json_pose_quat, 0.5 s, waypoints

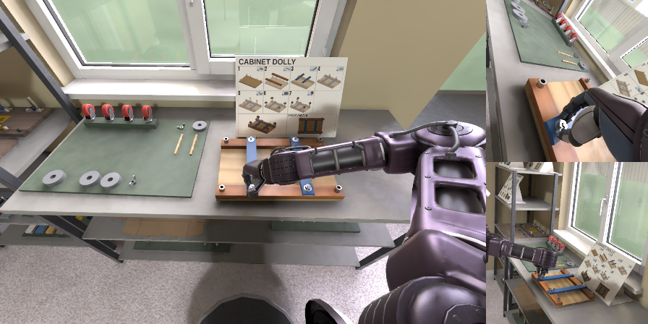R 444 -135 64, 0 0 -100, 96 29 0, 15, tips 10 25 104, 19 50 104, 6 57 106, -9 35 50, -18 34 45. Base. Head -15 49. Camera 125 -22 558, 63 -17 -75, -26 -97 0
{"arm": {"position": [0.444, -0.135, 0.064], "rotation": [0.001, -0.597, -0.802, -0.001], "gripper": 0.015, "thumb": [0.010, 0.025, 0.104], "index": [0.019, 0.050, 0.104], "middle": [0.006, 0.057, 0.106], "ring": [-0.009, 0.035, 0.050], "little": [-0.018, 0.034, 0.045]}, "base": [0.000, 0.000, 0.000], "head": [-0.261, 0.854]}

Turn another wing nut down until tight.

{"arm": {"position": [0.445, -0.133, 0.067], "rotation": [0.000, -0.813, -0.582, -0.007], "gripper": 0.000, "thumb": [0.018, 0.042, 0.100], "index": [0.018, 0.046, 0.103], "middle": [0.005, 0.049, 0.104], "ring": [-0.009, 0.037, 0.047], "little": [-0.018, 0.035, 0.043]}, "head": [-0.259, 0.854]}
